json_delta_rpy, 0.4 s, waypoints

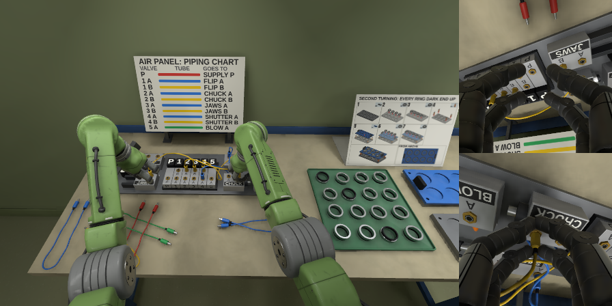R 641 -42 79, 23 7 -97, -34 94 -1, 0, tips 18 -5 147, 18 6 148, -18 9 146, -18 -10 146. L 583 279 159, 28 -13 -95, 42 91 0, 21, tips 18 19 147, 18 -18 147, -18 -19 147, -18 18 147. Base. Head 0 46. Camera 112 2 742, 70 0 -72, 0 -100 0

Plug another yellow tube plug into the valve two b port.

{"right": {"position": {"x": -0.9, "y": -1.6, "z": -0.3}, "rotation": {"roll": -0.4, "pitch": 1.1, "yaw": 0.0}, "thumb": {"thumb_x": 0.0, "thumb_y": 7.8, "thumb_z": -4.0}, "index": {"index_x": 0.0, "index_y": -13.0, "index_z": -6.0}, "middle": {"middle_x": 0.0, "middle_y": -9.9, "middle_z": -4.2}, "ring": {"ring_x": 0.0, "ring_y": 10.6, "ring_z": -3.6}}, "left": {"position": {"x": 0.9, "y": -0.1, "z": -0.3}, "thumb": {"thumb_x": 0.0, "thumb_y": 0.2, "thumb_z": 0.1}, "index": {"index_x": 0.0, "index_y": -0.3, "index_z": 0.1}, "middle": {"middle_x": 0.0, "middle_y": 0.4, "middle_z": 0.1}, "ring": {"ring_x": 0.0, "ring_y": 0.6, "ring_z": 0.1}}, "base": {"forward": 0.0, "left": -0.1, "turn_left": 0.0}}
